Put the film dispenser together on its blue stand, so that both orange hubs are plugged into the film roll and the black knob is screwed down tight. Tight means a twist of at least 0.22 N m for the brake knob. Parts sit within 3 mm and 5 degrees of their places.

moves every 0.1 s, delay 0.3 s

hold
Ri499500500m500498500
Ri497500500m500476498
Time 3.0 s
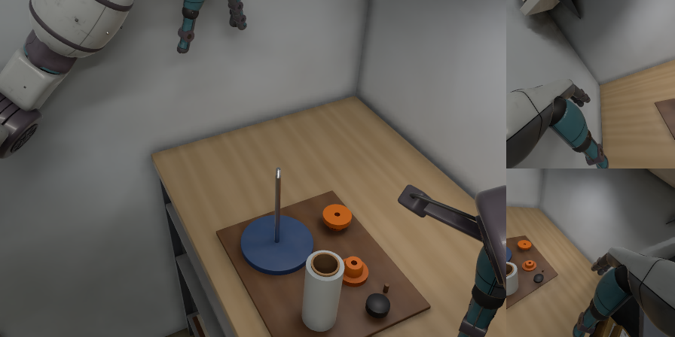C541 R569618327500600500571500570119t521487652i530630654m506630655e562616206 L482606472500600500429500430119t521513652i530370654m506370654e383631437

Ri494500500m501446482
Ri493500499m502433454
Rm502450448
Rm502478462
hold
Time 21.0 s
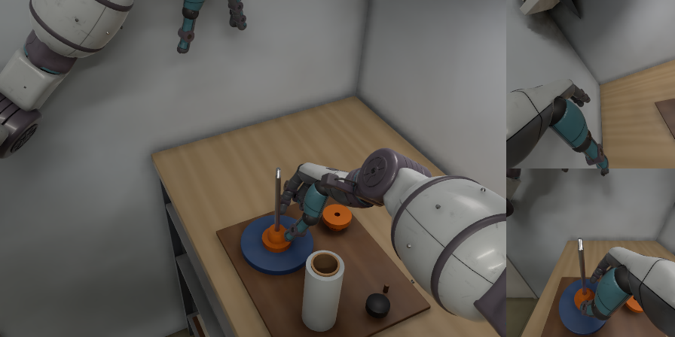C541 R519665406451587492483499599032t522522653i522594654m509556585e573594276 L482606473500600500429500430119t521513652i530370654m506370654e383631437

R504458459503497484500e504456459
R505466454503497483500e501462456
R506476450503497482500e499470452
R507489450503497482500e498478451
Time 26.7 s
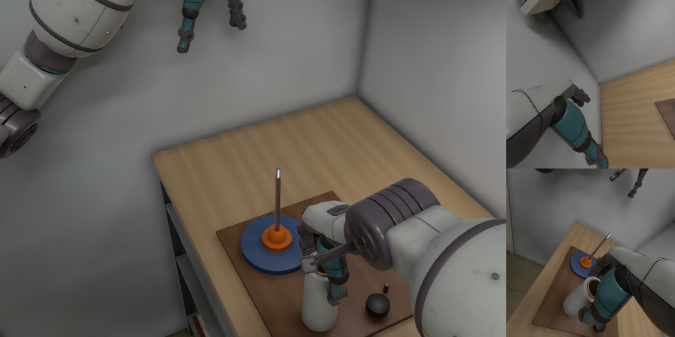C541 R527656366500600500474500597069t521514653i530601655m506604654e574572239 L482606472500600500429500430119t521513652i530370654m506370654e383631437

Rt500504500i500495500m500495500
Rt500504500i500495500m500495500
Rt500504500i500495500m500495500
Rt500499500i500495500m500495500
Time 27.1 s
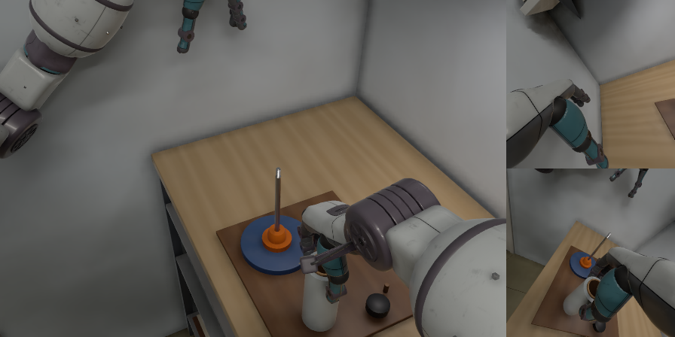C541 R527656366500600500474500597058t522518653i530595655m506598654e574572239 L482606472500600500429500430119t521513652i530370654m506370654e383631437

Ri500501500m500495500
Ri500501500m500495500
Rt500502500i500499500m499500500
Rt500511499i500493499m500498499
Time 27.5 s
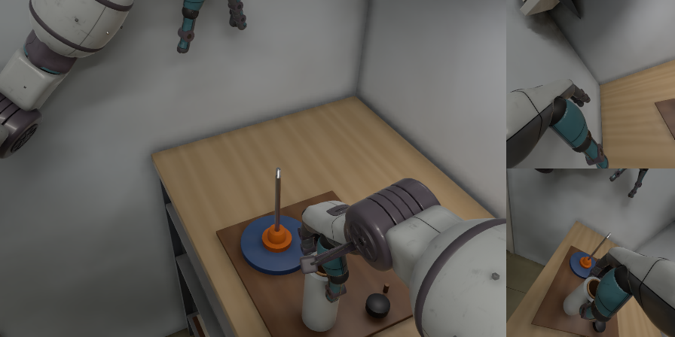C541 R527656366500600500474500597054t521518653i530592655m506593654e574572239 L482606472500600500429500430119t521513652i530370654m506370654e383631437

Rt501519498i500488498m500496499
Rt501523496i500485497m501493498
R500499500t501521497
R500490500t501522496i499484497m500491498
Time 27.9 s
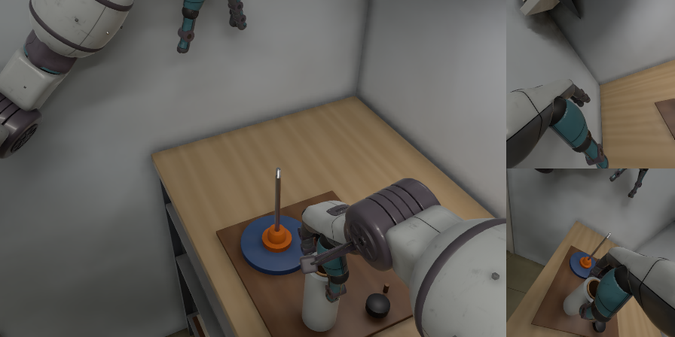C541 R527656366500600500474500597052t521519653i530592655m505591654e574572239 L482606472500600500429500430119t521513652i530370654m506370654e383631437

R500479501
R499464502t502522496
R498454504e497478499
R496449509e498476504
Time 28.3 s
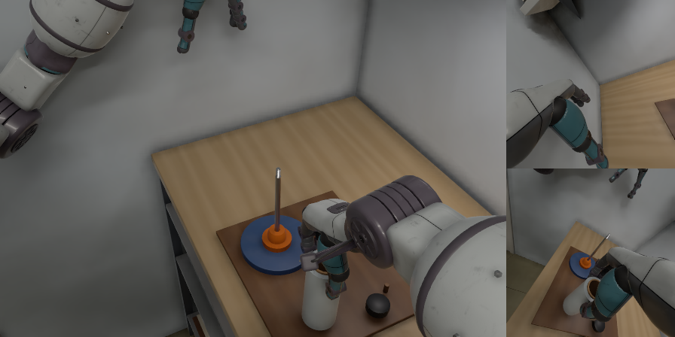C541 R527654366500600500474500597050t521520653i530591655m506591654e574571238 L482606473500600500429500430119t521513652i530370654m506370654e383631437

R494450515e497476511
R491454521e497476520
R489456526e497477525
R487458531e496477531
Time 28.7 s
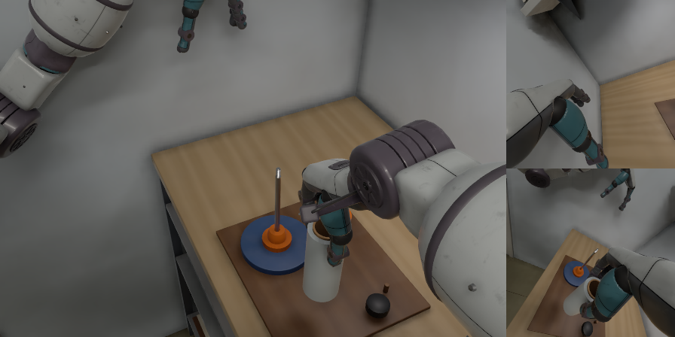C541 R526635369500600500474500597050t521520653i530591655m505591655e573564238 L482606472500600500429500430119t521513652i530370654m506370654e383630437

R485463533e495478535
R484464537e493478539
R483466538e491478540
R483468538e490481539
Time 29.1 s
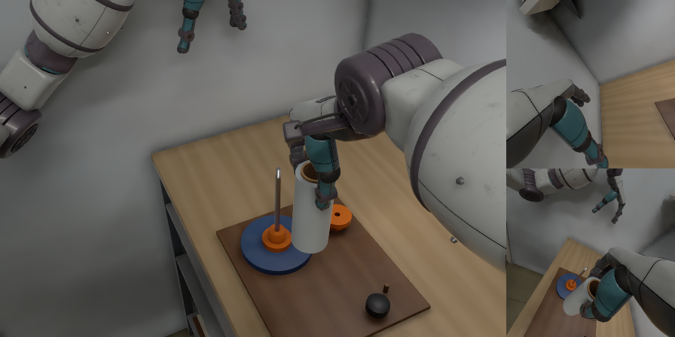C541 R521615382500600500474500597050t521520653i530591655m505591655e572552252 L482606472500600500429500430119t521513652i530370654m506370654e383630437

R484468537e489482537
R485479534e489486535
R487490530
R491504518
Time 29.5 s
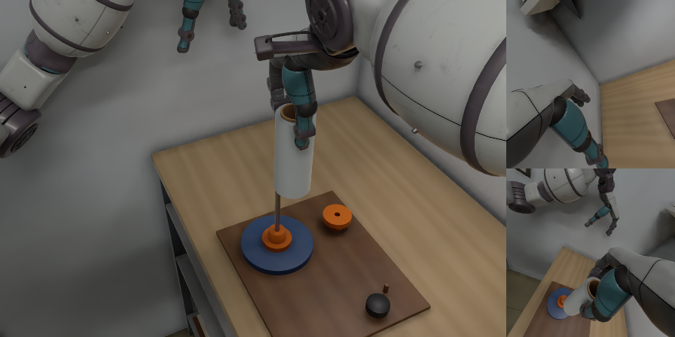C541 R515603396500600499474501597050t521520653i530591655m505591655e569545265 L482606473500600500429500430119t521513652i530370654m506370654e383630437

R497511508
R500510501
R501506499
hold
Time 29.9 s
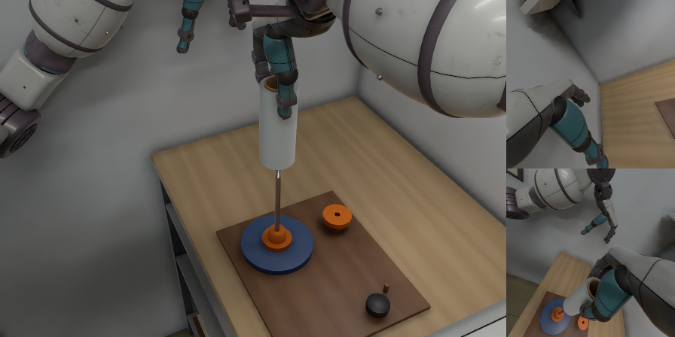C541 R510601407500600499474501597050t521520653i530591655m505591655e565542278 L481606473500600500429500430119t521513652i530370654m506370654e383630437

hold
hold
hold
R500509500
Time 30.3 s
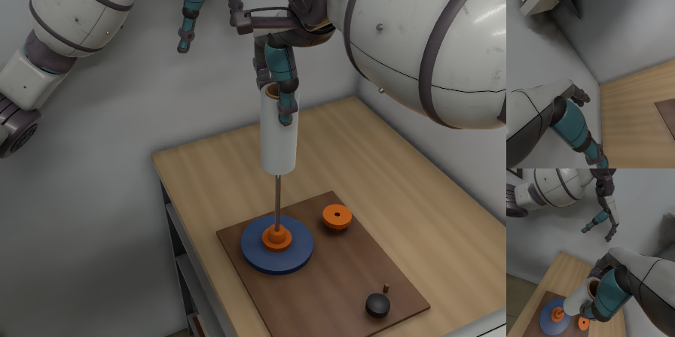C541 R510603407500600500474500597050t521520653i530591655m505591655e566543278 L482606472500600500429500430119t521513652i530370654m506370654e383630437

R500521500e502506501
R501536500e503511503
R501544501e504517505
R500551501e505521506
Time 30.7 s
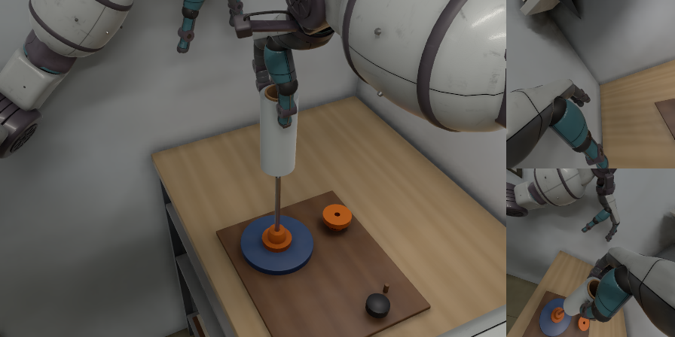C541 R510606407500600500474500597050t521520653i530590655m505591655e566544279 L482606472500600500429500430119t521513652i530370654m506370654e383630437

R500552501e505524507
R500548501e504522507
R500545499e504520506
R500535499e502515504
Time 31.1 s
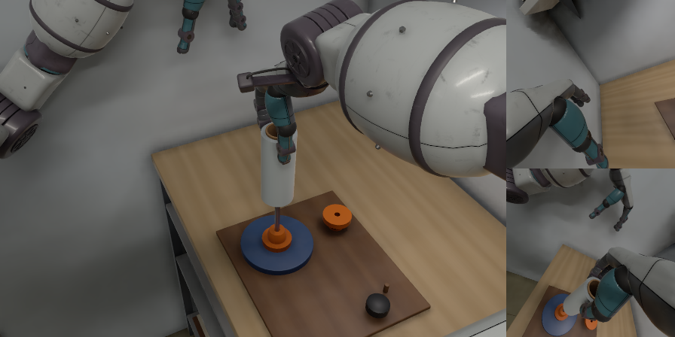C541 R510625407500600500474500597050t521520653i530590655m505591655e567550281 L482606473500600500429500430119t521513652i530370654m506370654e383631437

R500525499
R500518500
R500518499
R501514500
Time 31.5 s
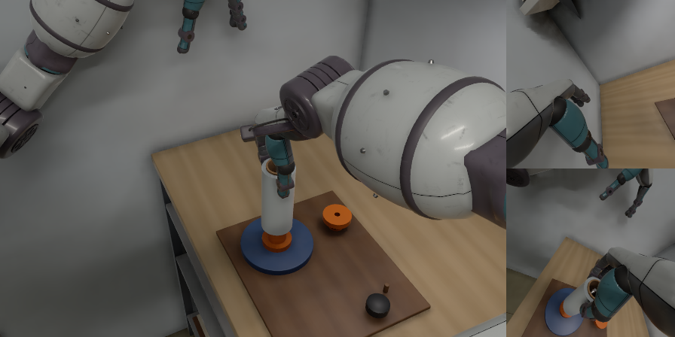C541 R511643407500600500474500597050t521520653i530590655m505591655e569560284 L482606473500600500429500430119t521513652i530370654m506370654e383630437

R501512500
R500507500
hold
hold
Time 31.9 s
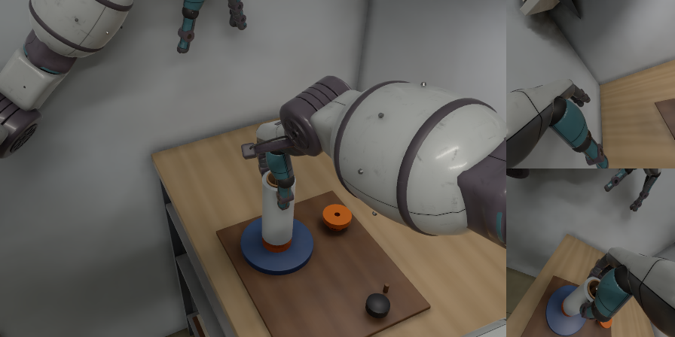C541 R511650407500600500474500597050t521520653i530590655m505591655e569564285 L482606473500600500429500430119t521513652i530370654m506370654e383630437

hold
R500500500
hold
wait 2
R500499500
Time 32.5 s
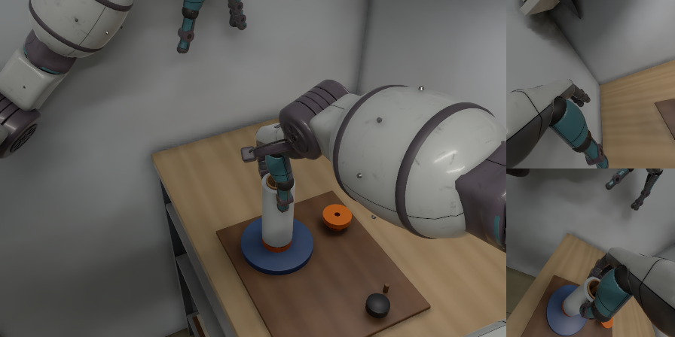C541 R511650407500600500474500597050t521520653i530590655m505591654e569564285 L482606472500600500429500430119t521513652i530370654m506370654e383630437

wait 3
R500500500t500521497i500486498m501492498
R500501500500501500500t500510499i500493499m501496499
R500502500500503500500t501500500i499500500m499500500
R500502500500503500500t501500500i500501500m500501500
R500502500500503500500t501500500i500501500
R501502500500503500500t500499500i500501500m500501500
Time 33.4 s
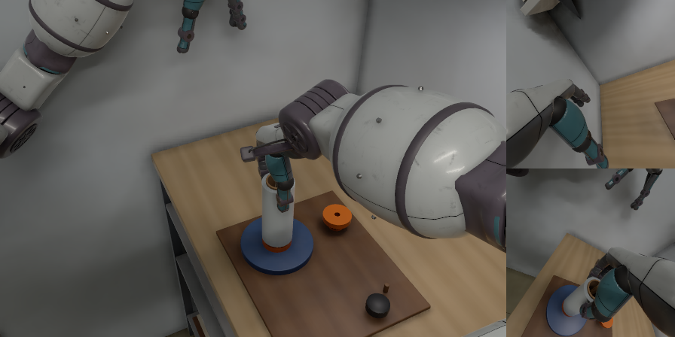C541 R511650407500600500475500597051t521519653i530590655m506591655e569564285 L482606472500600500429500430119t521513652i530370654m506370654e383630437

R501499500500503500500i500502500m500502500
R501489500t500495500i500506500m500506500
R503479501t500493500i500510500m500510500
R516484506500499500500t500491500i500512500m500512500e500493496
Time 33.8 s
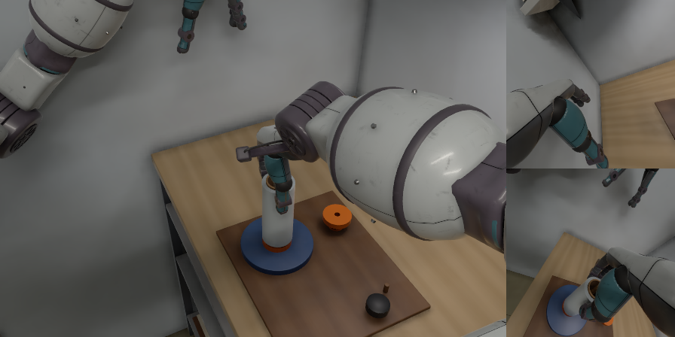C541 R511650407500600500480500598055t521518653i530593655m505593655e569564285 L482606472500600500429500430119t521513652i530370654m506370654e383630437

R530498512500498500500t500490500i500512500m500512500e501500497
R539517516500498500500t500490500i500511500m501511500e502514501
R541530518500498500500e502523505
R541539518500497500500t500497500e502529506
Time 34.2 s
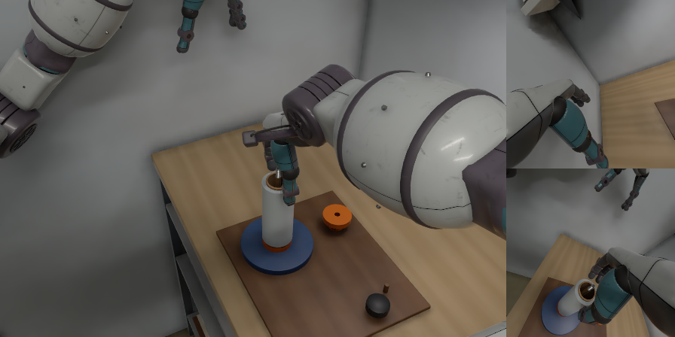C541 R517645409500600500479500598076t521509653i530605655m505605655e569562283 L481606472500600500429500430119t521513652i530370654m506370654e383630437

R539537517501497500500m500502500e500528509
R534537514
R527536511500499500500
R515531506
